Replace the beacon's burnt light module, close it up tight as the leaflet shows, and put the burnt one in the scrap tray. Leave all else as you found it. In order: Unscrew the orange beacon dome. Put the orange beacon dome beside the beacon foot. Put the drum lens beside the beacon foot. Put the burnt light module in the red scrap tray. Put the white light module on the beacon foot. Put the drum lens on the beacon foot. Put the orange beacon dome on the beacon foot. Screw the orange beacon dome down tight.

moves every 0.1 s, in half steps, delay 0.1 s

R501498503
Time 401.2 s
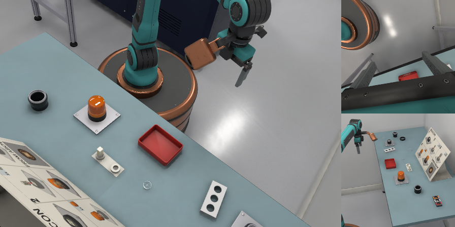C552 R571668422500600500566500425110

R496498502500498500500
R493498500500496500500
R484498499500490500500
R472500499500484500497
R459500497500478500500
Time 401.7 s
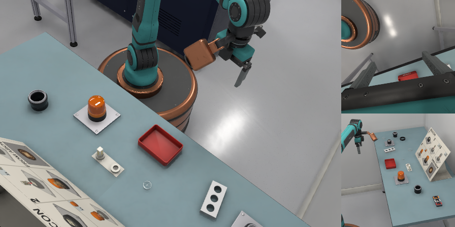C552 R570668422500600501567500426110

R448500492500472500500
R436500489498466499500
R423502486498460499496
R416504486499458502500
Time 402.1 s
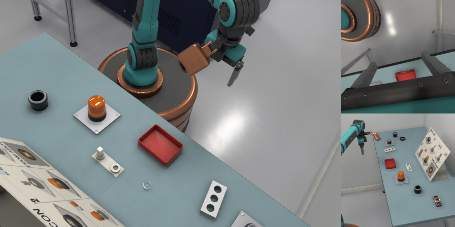C552 R563668420500600501577500437107

R412506488499456502500
R412506488499456502500
R412504488500454500495
R412504488500454500500
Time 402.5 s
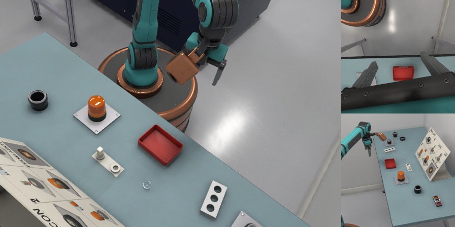C552 R549670418500600500591500458103

R414504489499454502500
R414506489499454502500
R417508488499454502496
R415510487500456500500
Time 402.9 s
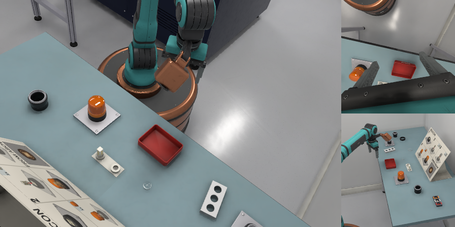C552 R535671415500600501599500483098

R415510487500456500500
R413506486499456502500
R413504483497454501496
R413504483497454501500
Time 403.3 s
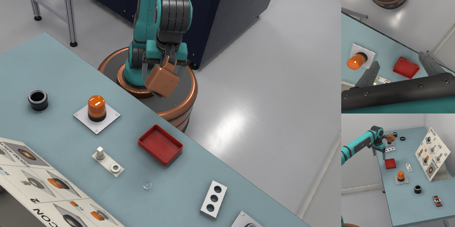C552 R521673413500600501600500509094

R412506485500454500500
R413508486500454500500
R414510484500454500495
R414510484499456502500
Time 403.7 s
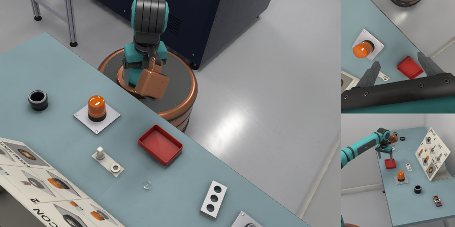C552 R506674410500600500594500534090

R414508484499456502500
R413506486499456502500
R412506488499454502496
R416516490500454500500
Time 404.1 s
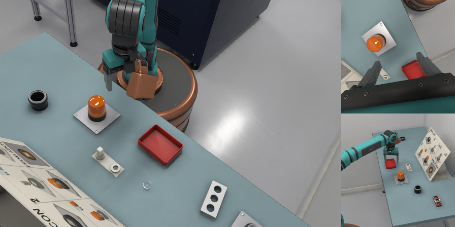C552 R492676407500600500582500557085

R420528491500456500500
R433540489502464501500
R448548492
R467548495
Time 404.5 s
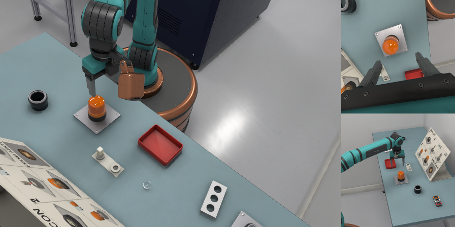C552 R479680405500600500565500576081

R481544497499498502503
R491536499
R496530499
R499518502500500500494
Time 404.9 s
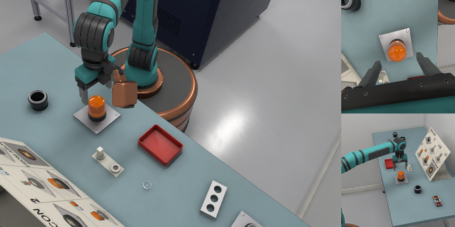C552 R475688404500600500562500578084

hold
hold
hold
hold
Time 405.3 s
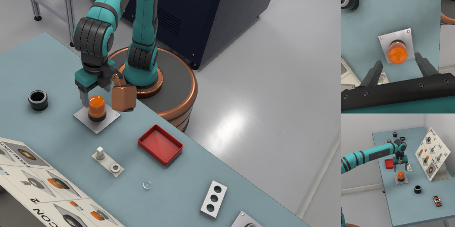C552 R474690404500600500562500578078

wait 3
R499496504
R500496507
hold
hold
R501496503
hold
hold
R499504502498500499503
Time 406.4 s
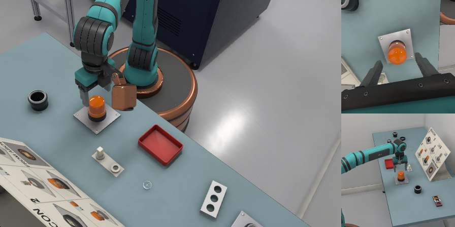C552 R474690404500600500562500578078

R498512499498500499496
R497528498
R498538496
R497546501
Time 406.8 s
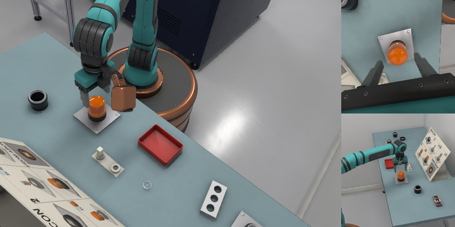C552 R474692404500600500562500578074

R499548504500500500495
R501550506
R499548504
R501542503
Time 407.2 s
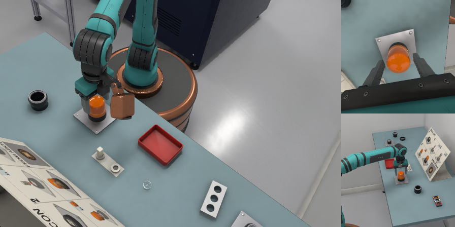C552 R474700404500600500562500578069

R501530503
R501516503
R501506503497500501503
hold
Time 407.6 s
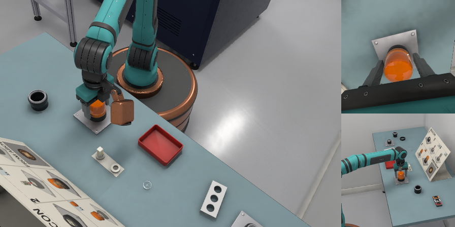C552 R474706404500600500562500578069

R501498503500500500496
R501498503500500500500
hold
hold
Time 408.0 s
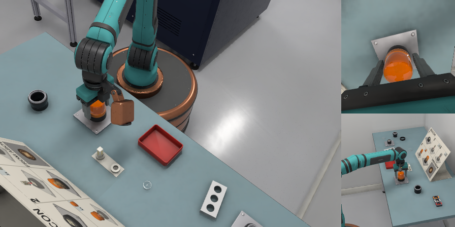C552 R474707404500600500562500578068

R501496503
hold
hold
R499496502500500500496
R499494502500500500460
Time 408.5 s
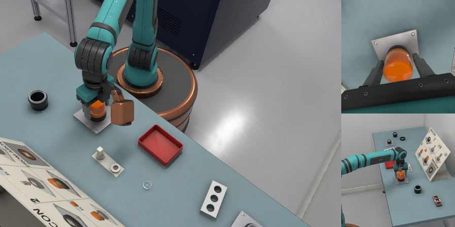C552 R474707404500600499562500578066

R499494502500500500460
R499496502500500500490
R499496502500500500490
R499496502500500500490
hold
hold
hold
hold
R501494503500498500500
R501494503500496500500
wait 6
R499492502
hold
hold
R500492500500496500500
hold
R500492500500494500500
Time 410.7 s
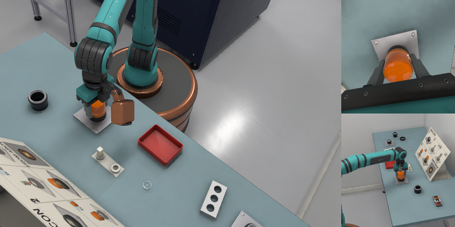C552 R474707404500600500561500579056

hold
hold
hold
R502492501500482500500
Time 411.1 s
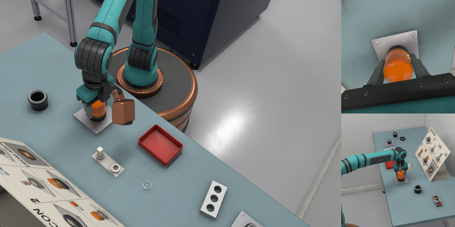C552 R474707404500600500560500580056

R502492501500466500500
R501492503500452500500
R499492502498450499500
R499492502498462499500
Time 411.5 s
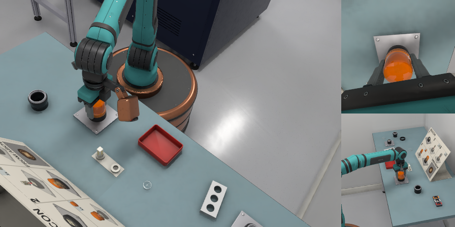C552 R474707404500600500546500589056

R499492502500478500500
hold
hold
hold
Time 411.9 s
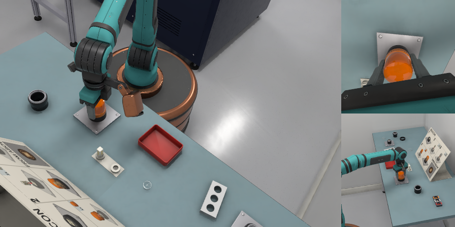C552 R474707404500600500534500594056

R499492502500498500504
R501492503
hold
R501492503500500500500
hold
hold
R501494503
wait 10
R501494503500494500500
R501494503498482499500
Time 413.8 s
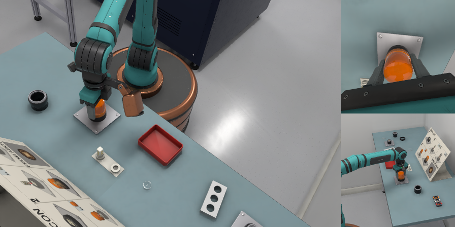C552 R474707404500600500533500594056

R501494503498468499500
R501494503500462500500
R501494503500458500500
R501494503500458500500
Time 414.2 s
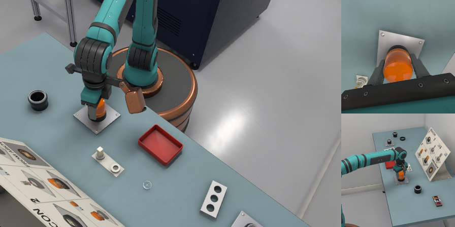C552 R474707404501600499520500598056

R501494503500460500500
R501494503500460500500
R501494503500460500500
R501494503500458500500
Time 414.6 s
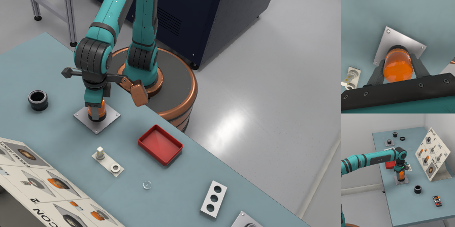C552 R474707404501600500497500600056

R501494503500460500500
R501494503498460499500
R501494503498460499500
R501494503498458499500
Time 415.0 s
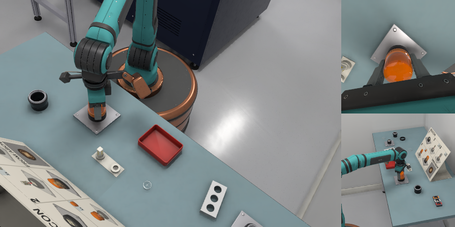C552 R474707404501600500474500597056

R501494503498458499500
R501494503498460499500
R501494503497460501500
R501494503497460501500
